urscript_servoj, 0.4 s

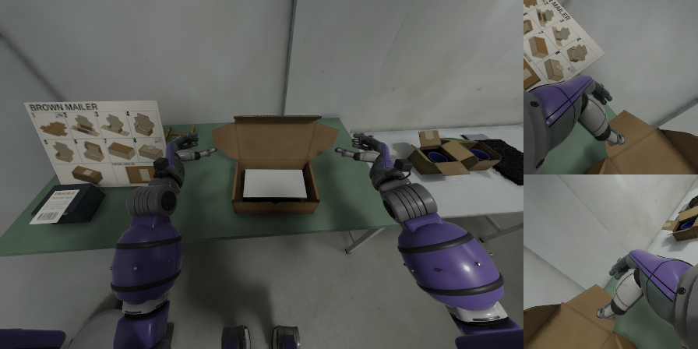R joints 12 35 -1 119 4 -30 114, 533 -259 1027, 76 62 -21, 63 -77 0, 72, tips 15 4 125, 21 91 125, 3 90 125, -13 91 122. L joints 15 2 5 122 14 -39 73, 536 176 1027, 74 -64 -21, -66 -75 0, 73, tips 15 -3 124, 21 -91 125, 4 -91 125, -12 -91 122. Torso joints 484. Base. Head 0 51. Camera 134 0 1370, 63 0 -77, 0 -100 0
servoj([0.2074, 0.6059, -0.0187, 2.0754, 0.0612, -0.5270, 1.9917]) # right
rq_move(65) # right
set_thumb([0.015, 0.004, 0.125]) # right
set_index([0.021, 0.091, 0.125]) # right
set_middle([0.003, 0.090, 0.125]) # right
set_ring([-0.013, 0.091, 0.122]) # right
servoj([0.2703, 0.0418, 0.0865, 2.1237, 0.2465, -0.6721, 1.2744]) # left
rq_move(61) # left
set_thumb([0.015, -0.003, 0.124]) # left
set_index([0.021, -0.091, 0.125]) # left
set_middle([0.004, -0.091, 0.125]) # left
set_ring([-0.012, -0.091, 0.122]) # left
set_torso([0.484])
set_base([0.000, 0.000, 0.0000])
set_head([0.0002, 0.8843])

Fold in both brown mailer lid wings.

servoj([0.2085, 0.6080, -0.0175, 2.0776, 0.0628, -0.5282, 1.9922]) # right
rq_move(63) # right
set_thumb([0.015, 0.003, 0.125]) # right
set_middle([0.004, 0.089, 0.125]) # right
set_ring([-0.013, 0.092, 0.122]) # right
servoj([0.2806, 0.0544, 0.0604, 2.1174, 0.2098, -0.6686, 1.3161]) # left
rq_move(60) # left
set_thumb([0.015, -0.002, 0.124]) # left
